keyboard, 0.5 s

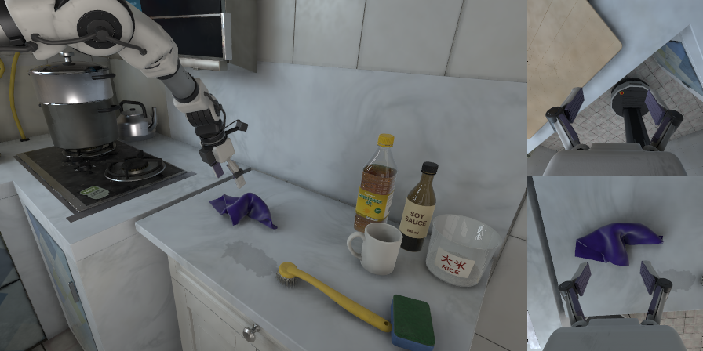R -90 367 757, 23 94 25, 72 1 -69, 80. L -1103 309 866, 0 100 0, 100 0 7, 96. Camera 497, 0 42 91, 100 -1 0

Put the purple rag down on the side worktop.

R> a9 r29 s8
